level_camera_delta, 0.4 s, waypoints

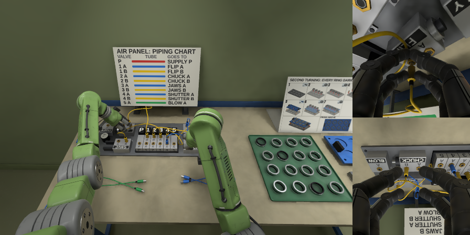R 80 568 406, 0 91 43, -100 0 0, 22, tips 19 -19 147, 18 19 146, -18 20 147, -18 -19 146. L -264 671 599, 33 89 32, -67 -2 74, 0, tips 18 3 147, 18 -8 148, -18 -10 147, -18 12 147. Base. Head 0 46. Camera 746, 0 72 70, 100 0 0

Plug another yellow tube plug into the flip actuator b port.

R500500500500500500501t500501500i500500500m500500500r500500500 L501503499495499504500t500493497i500511496m500508496r500492497 B500500500
